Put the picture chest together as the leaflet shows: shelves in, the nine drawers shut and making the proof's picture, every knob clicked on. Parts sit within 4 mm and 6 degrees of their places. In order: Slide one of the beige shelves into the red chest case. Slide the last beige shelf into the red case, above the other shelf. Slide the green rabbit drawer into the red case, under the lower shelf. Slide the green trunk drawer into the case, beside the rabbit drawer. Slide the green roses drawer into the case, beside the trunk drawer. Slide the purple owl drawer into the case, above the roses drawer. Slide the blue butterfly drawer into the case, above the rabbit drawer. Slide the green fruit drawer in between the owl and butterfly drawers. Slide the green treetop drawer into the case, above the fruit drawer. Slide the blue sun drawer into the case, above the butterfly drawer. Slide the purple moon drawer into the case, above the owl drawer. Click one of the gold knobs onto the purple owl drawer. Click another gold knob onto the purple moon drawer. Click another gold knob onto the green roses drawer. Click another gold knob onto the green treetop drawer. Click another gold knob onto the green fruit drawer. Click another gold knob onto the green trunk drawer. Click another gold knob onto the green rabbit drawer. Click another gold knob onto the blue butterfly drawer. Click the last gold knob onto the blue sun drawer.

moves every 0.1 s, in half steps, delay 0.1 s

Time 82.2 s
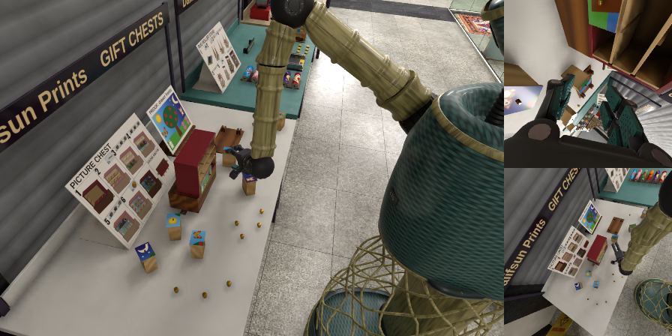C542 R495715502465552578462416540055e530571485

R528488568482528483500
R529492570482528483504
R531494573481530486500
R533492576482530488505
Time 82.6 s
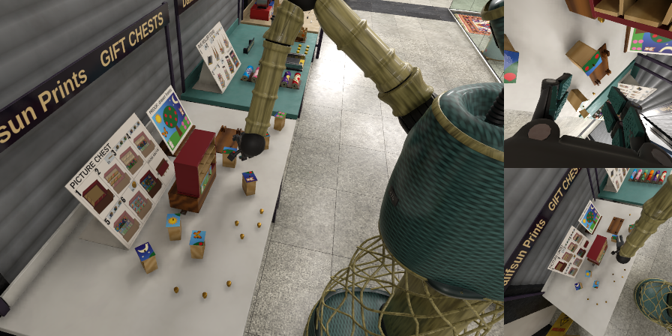C542 R502713517489566574463428559065e540565505

R536494577481530489500
R537494581481530489503
R539496585479530490500
R541498588480530492500
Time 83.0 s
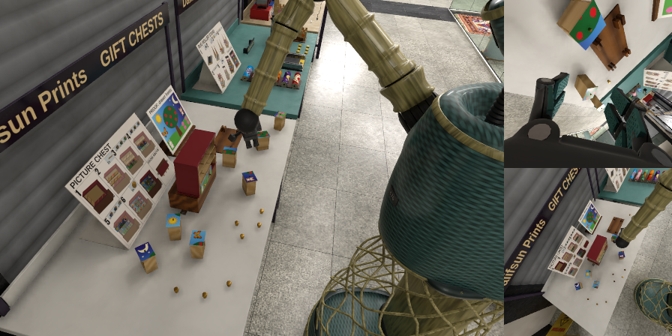C542 R510712534511577563473441576073e553563525

R542498590481530493500
R542498592481532493500
R543502591480530494500
R546504592481528496500
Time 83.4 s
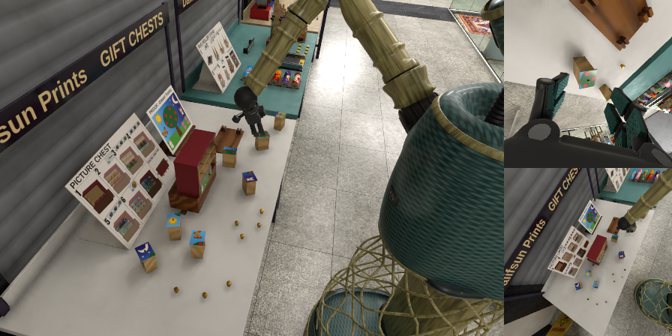C542 R519712555528584545490455589073e570567546

R546506592482528498500
R547506589482528498500
R547506589482526498500
R548506588482526498500
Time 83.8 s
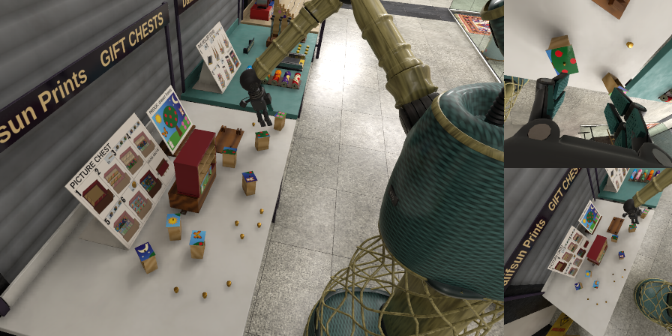C542 R528713573536589527507468595073e589574564

R550508587481526500500
R550510587481524500500
R552514586480524499500e557544539
R549516582480524499500e528526520
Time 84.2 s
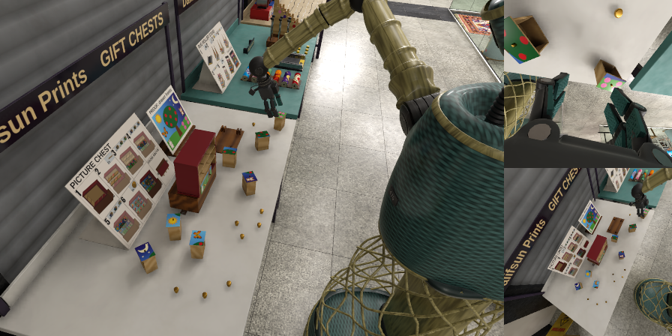C542 R540716595540592502528486595073e606584576

R537514564481522500500e502510503
R525508538486518500500e493506500
R515506516491512501500
R507504500496506501500
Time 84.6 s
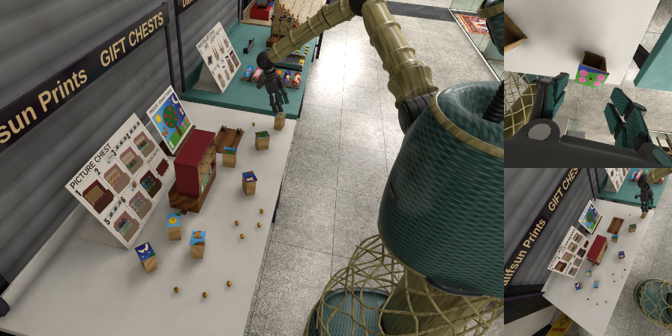C542 R547720609538591483543499590073e610588579

R503500491
hold
hold
hold
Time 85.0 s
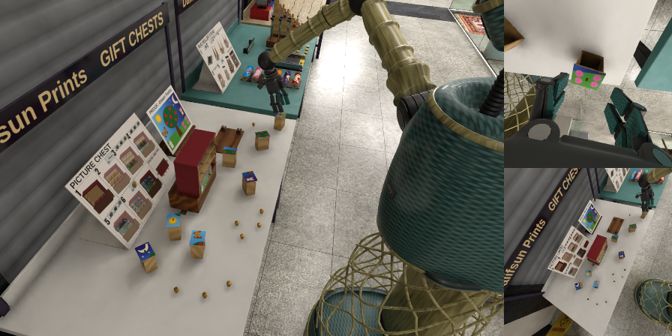C542 R548721610538590481544501590073e611587579

hold
hold
hold
hold
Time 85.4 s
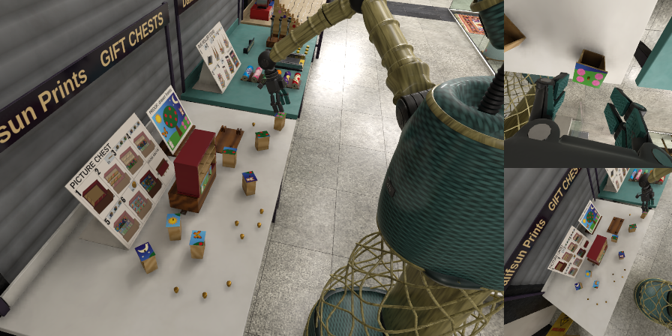C542 R548720609538591481544500590073e611584578

hold
hold
hold
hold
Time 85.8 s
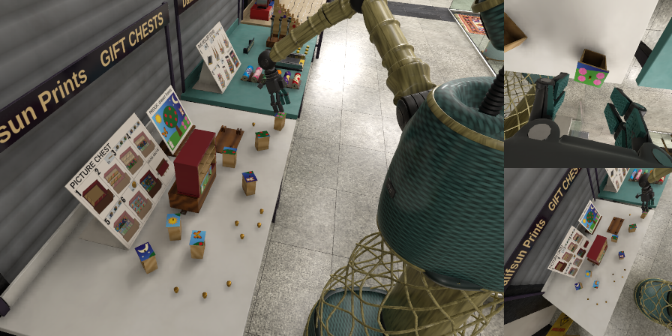C542 R548720608538591481544500590073e611584578

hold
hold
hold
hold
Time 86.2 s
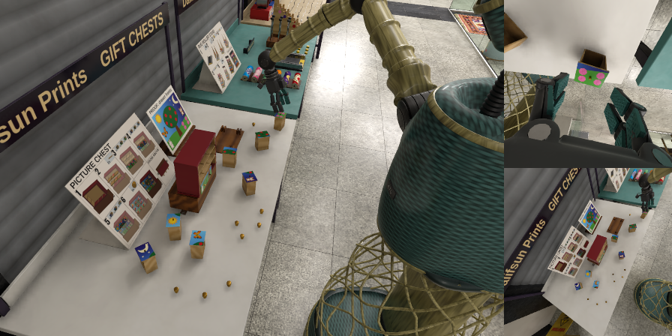C542 R548720608538591481544500590073e611585578

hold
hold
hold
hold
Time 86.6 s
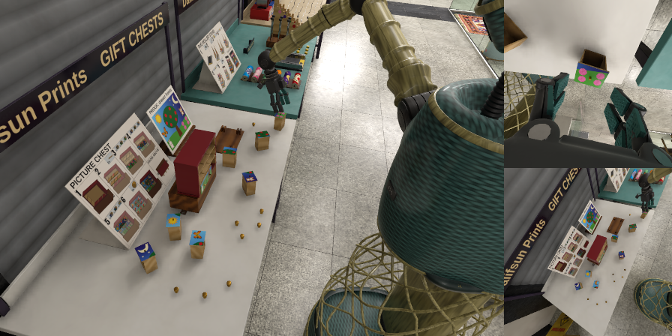C542 R548720608538591481544500590073e610586579

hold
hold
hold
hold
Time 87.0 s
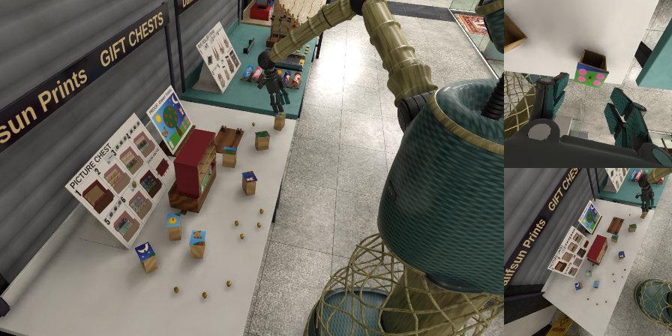C542 R548720608538591481544500590073e610587579

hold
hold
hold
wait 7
R501500497500500500507
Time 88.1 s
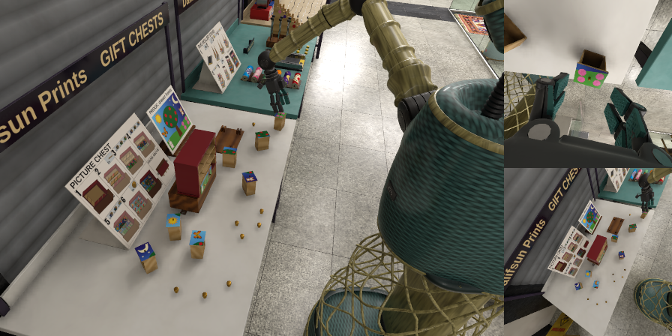C542 R548720608538591481544500590073e610587579

R499502496
R498506494
R498510494
R499512496
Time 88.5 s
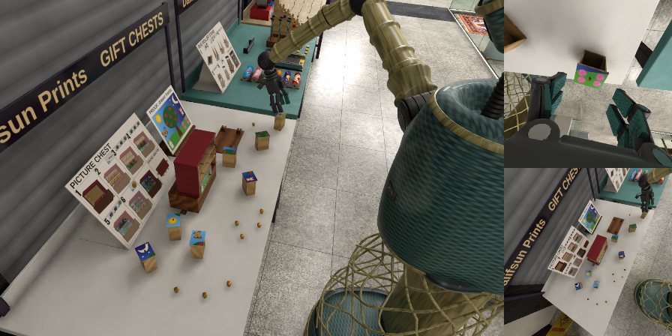C542 R548721608538591481544500590080e610587579

R501512497
R501510497
R501510497
R499512496
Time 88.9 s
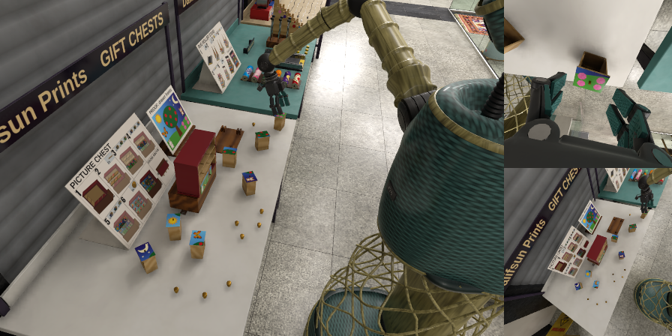C542 R548723608538591481544500590080e610589579

R499512496
R501510497
R501510497
R501510497
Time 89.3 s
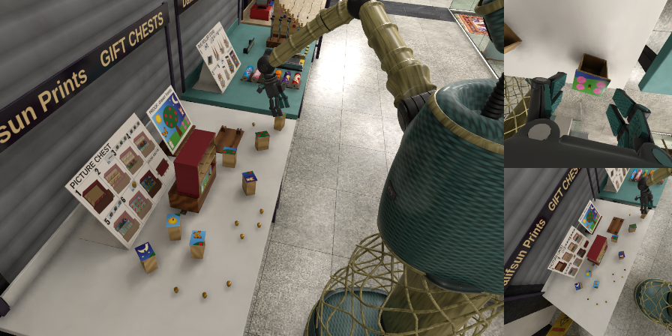C542 R548726608538591481544500590080e609591580

R498510497
R498510497
R499510496
R501510494
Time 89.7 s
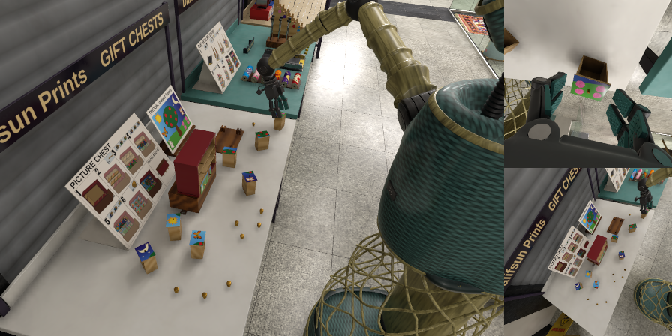C542 R548728608538591481544500590080e609593581

R502510496
R502510496
R499510496
R499510496
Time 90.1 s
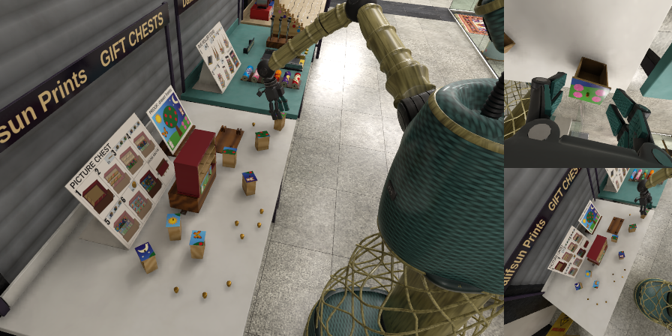C542 R548731608538591481544500590080e608594581

R501508497
hold
hold
hold
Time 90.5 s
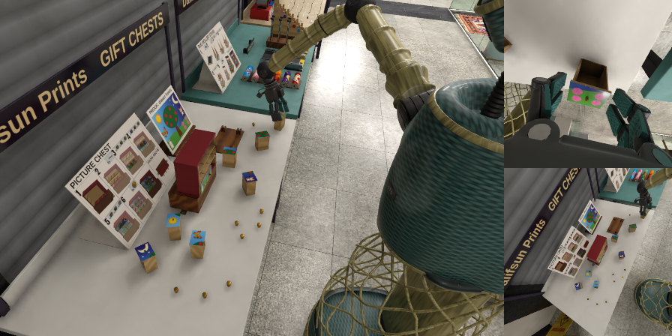C542 R548732608538591481544500590080e608595581

hold
R498498494
R497498492
R497498492
hold
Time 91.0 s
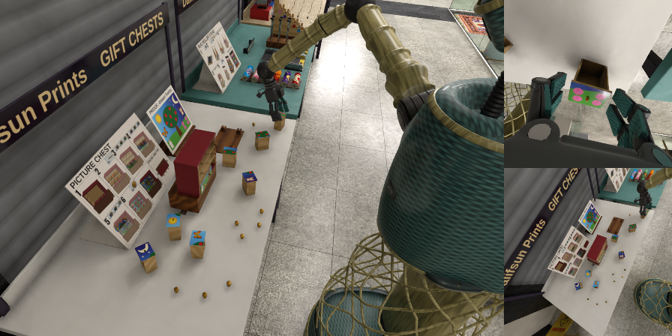C542 R548732608538591481544500590080e608595581

hold
hold
R501502497500502500490
R501502497500502500469
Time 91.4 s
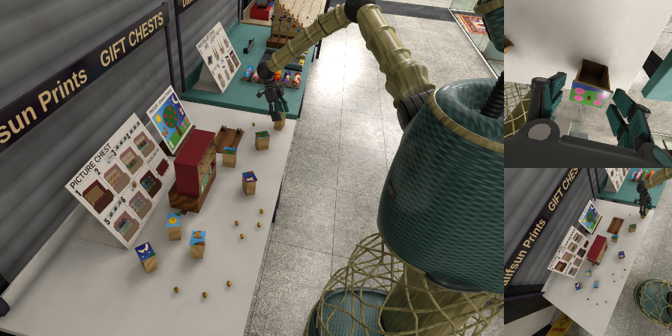C542 R548732607538591481544500590080e608594581

R501502497
Re494532509
hold
hold
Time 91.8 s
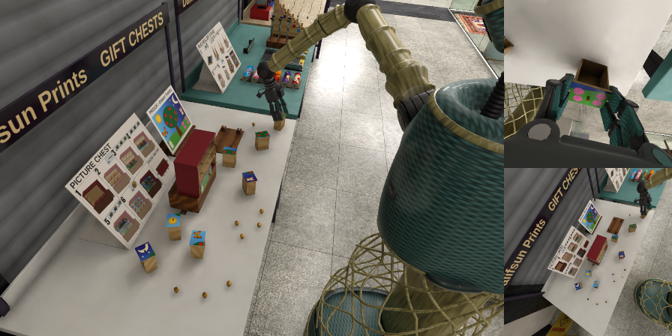C542 R548732607538591481545500589058e608595581

hold
hold
hold
R499502498
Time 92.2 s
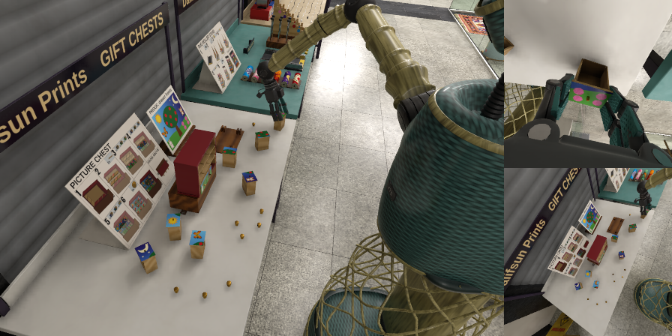C542 R548732607538591481545500589058e607595581

R500502500
hold
hold
hold
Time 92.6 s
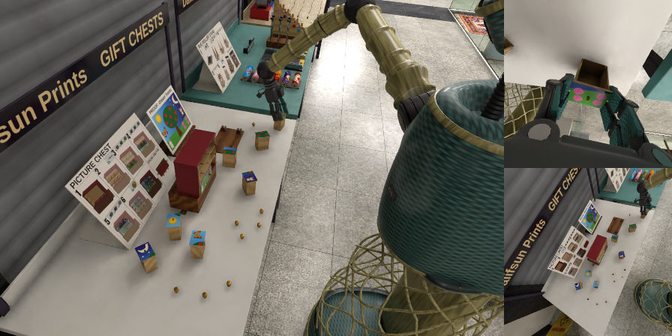C542 R548732607538591481545500589058e607595581

R499492498
R499478498
R501460497
R501452497502498499500
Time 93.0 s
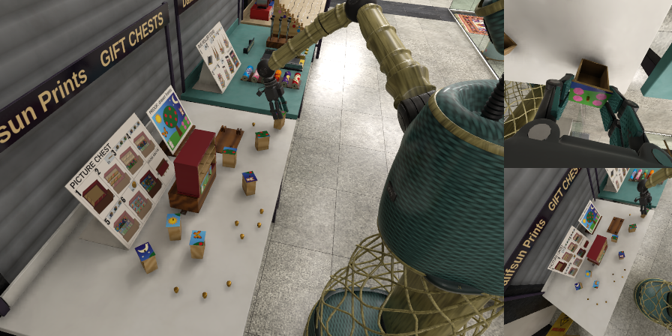C542 R548730608538591481545500589058e608594581

R499456496507494496500
R500468493512492490500
R498480489522486486500
R495484484528482484500
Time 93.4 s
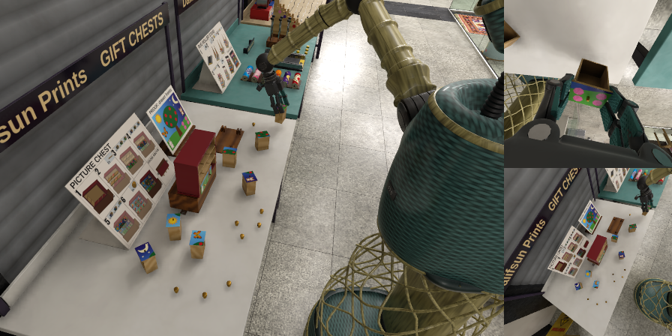C542 R548722608541590487542494591058e606586577

R493482478530482487500
R489480472531480492500
R485476462531478496500
R479474454530478502500
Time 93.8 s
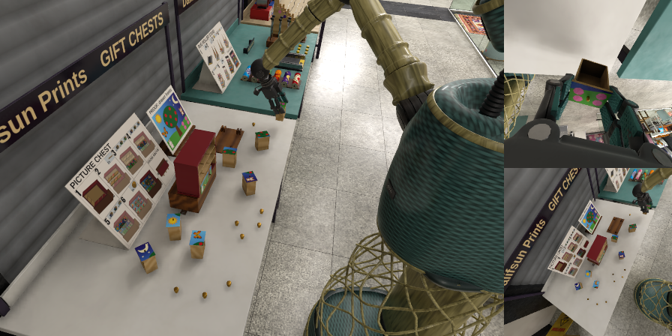C542 R547718605550586513527471592058e592574566

R473474444529478507500
R470476436527478511500
R467476431524478515500
R464478430522480519500e459466438
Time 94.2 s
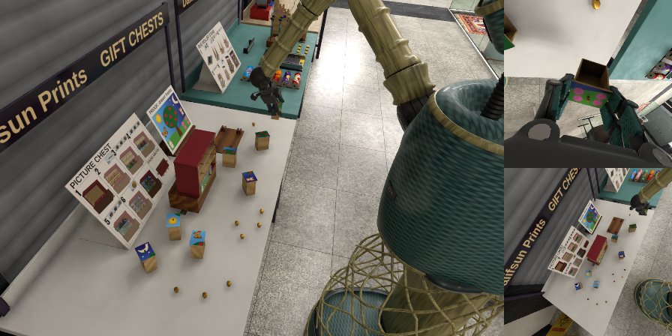C542 R540712591540581543512449585058e580562550

R462480432517482522500
R463484433513482523500
R463490436509482525500
R463494436505484526500
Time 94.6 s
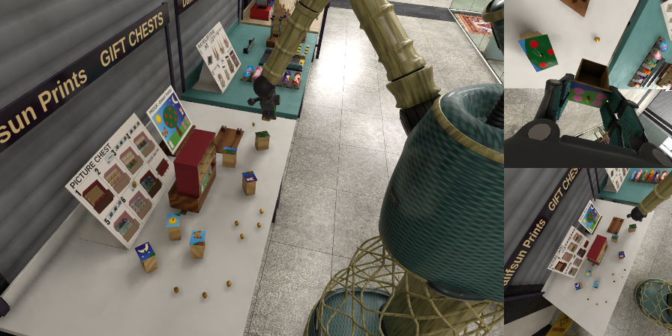C542 R531706573519579558510439579058e572553533

R462488424505484526500
R460482414504484528500
R461484411503486529500e506488491
R462490417500488529500
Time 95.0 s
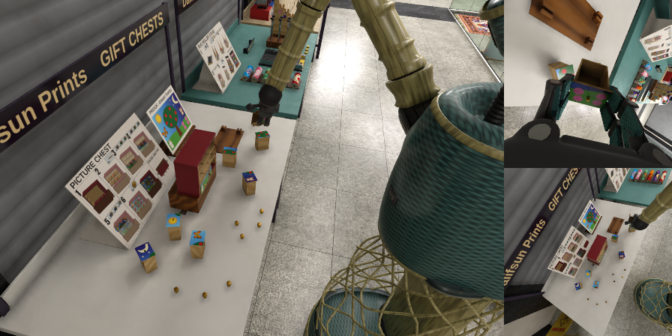C542 R524704559498579562512439578058e570547524

R465498425498488530500
R463502426495488529500
R463500419495488529500
R466502412494488530500
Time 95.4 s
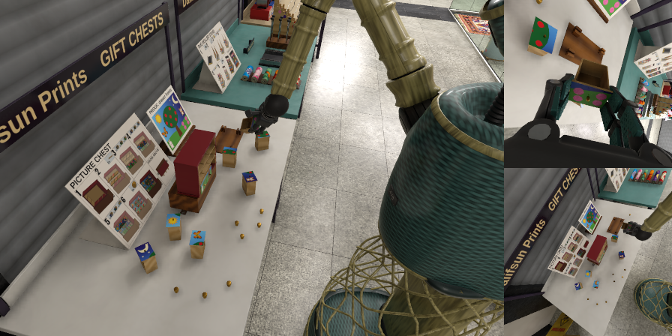C542 R514703539473576559519444581058e571548526

R467508414492488532500
R466514419490488533500
R468520418486488533500
R471524419484490534500
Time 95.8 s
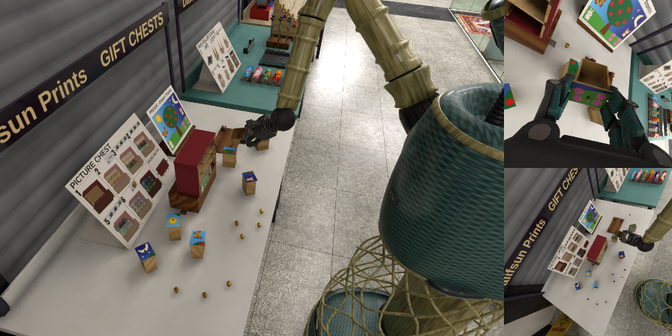C542 R508705522453571553524453585058e568556534

R474528421484490534500
R479534428484490534500
R484542436481490534500e457598536
R488546446480490532500
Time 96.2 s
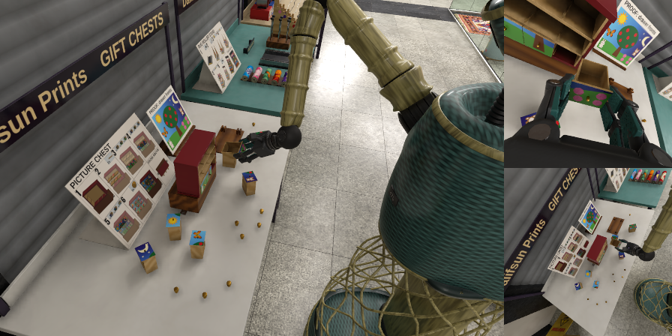C542 R501712503431561539528472592058e560574543

R489548454480490532500
R491548465480490532500
R490540481483492525500
R487526494487494520500
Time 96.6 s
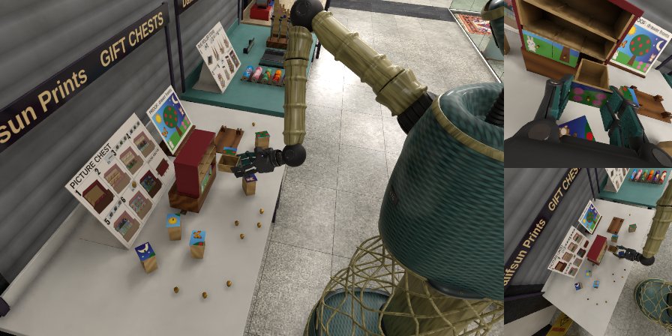C542 R499722493416548526525493596058e552596550

R485512503492496513500
R484504505e502508506
R489502505
R496502501500500500500
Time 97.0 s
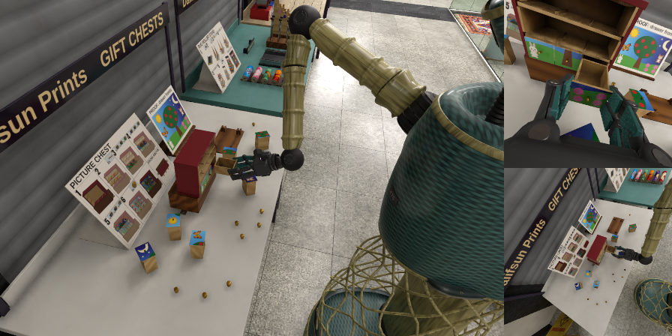C542 R495724494412543521523500597058e552604553

R500500500
hold
hold
hold
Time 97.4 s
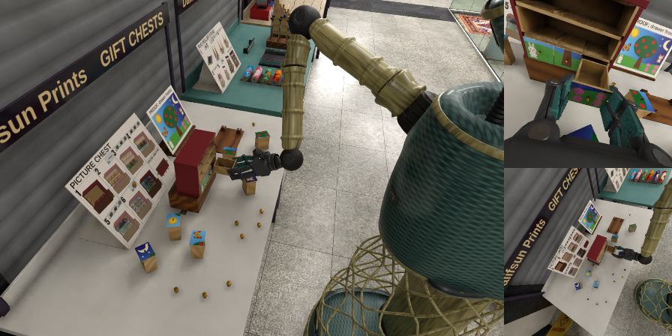C542 R495724494412543521523500597058e552603553

R500498500
hold
hold
hold
R498500501
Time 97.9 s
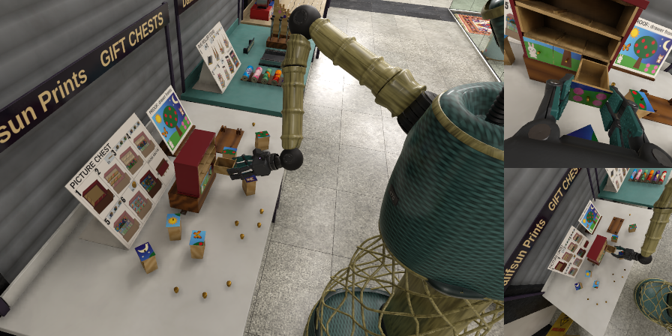C542 R495724494412543521523500597058e552603553

R495502503503500501500
R491502504
R489500502
R489500502
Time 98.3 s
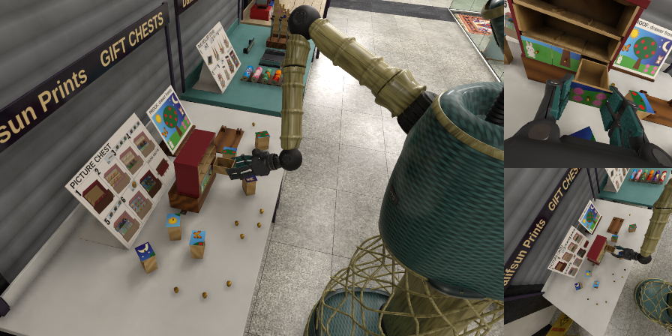C542 R494725495412542522523499597058e551603553

R489498502
R489500502
R500500500
hold
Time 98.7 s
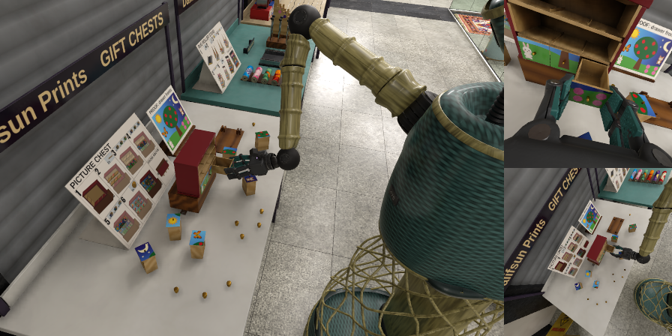C542 R492725495412543522524499597058e551603553

hold
hold
hold
hold
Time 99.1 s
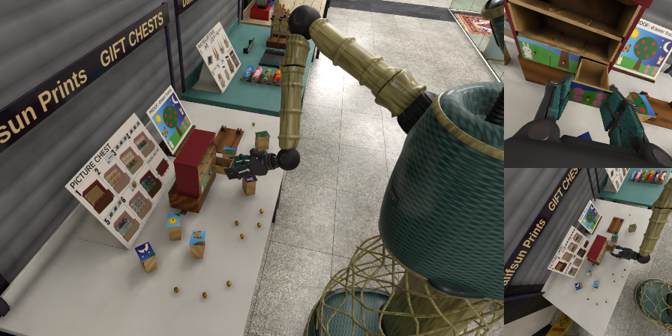C542 R492725495412542522523499597058e552603553

hold
R502498496
hold
R498498497
R493498500
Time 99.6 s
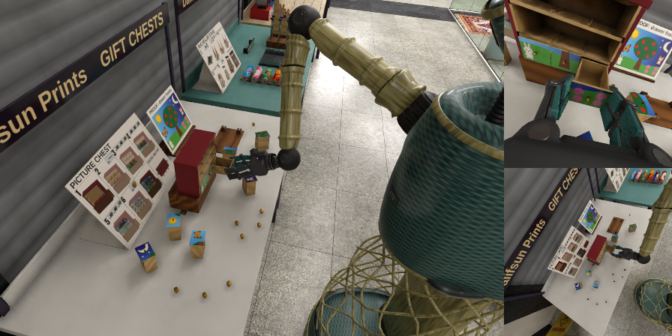C542 R492725495412542522523499597058e551603553

R489500502
R489500502
R491500501
R491498501
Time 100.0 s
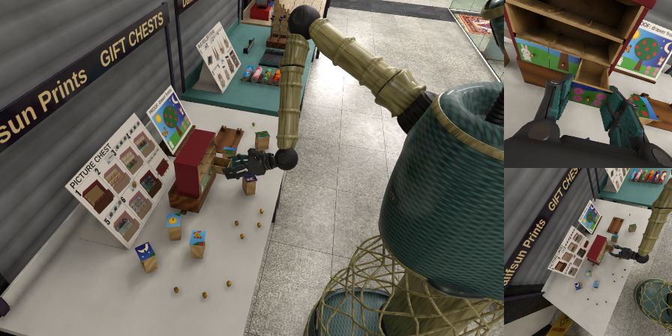C542 R490725495412542522523499597058e551603553

R489498502
R489498502
R489500502
R491500501
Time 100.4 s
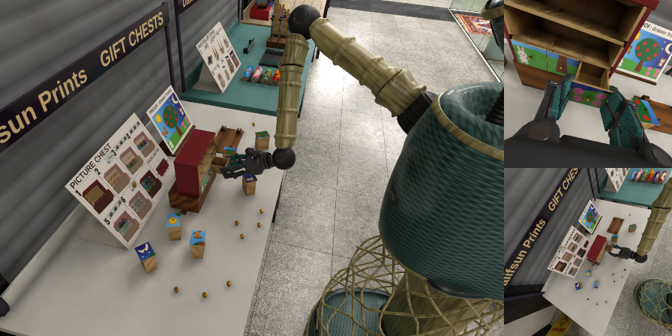C542 R488725496412542522523499597058e551603553

R491500501
R491500501
R489500502
R489498502
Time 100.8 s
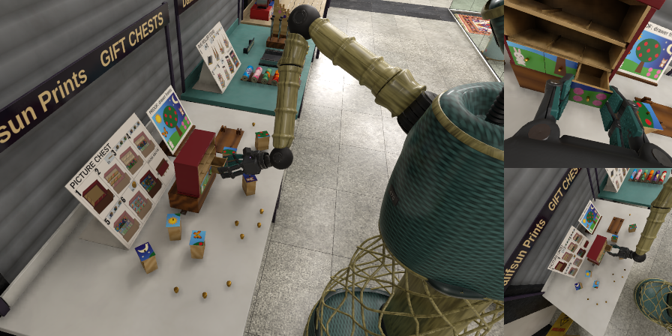C542 R486725496412542522523499597058e551603553

R489498502
R491500501e498496497
R491500501
R488500500
